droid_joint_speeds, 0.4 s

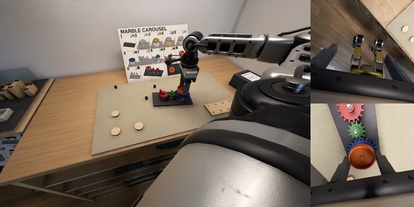R joints 77 99 -83 112 -90 85 -35, 309 -474 878, -1 0 -100, 75 -66 0, 57. L joints 122 40 -81 113 125 -105 80, 317 128 1114, 0 0 -100, 0 -100 0, 110. Torso joints 354. Base. Head -46 46. Camera 96 -58 1229, 49 -50 -72, -72 -70 0

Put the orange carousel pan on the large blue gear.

[-0.01, 0.00, -0.01, 0.00, -0.01, -0.02, 0.00, 0.58, 0.00, 0.00, 0.00, 0.00, 0.00, 0.00, 0.00, 0.00, 0.000, 0.000, 0.000, 0.000, 0.00, 0.00]
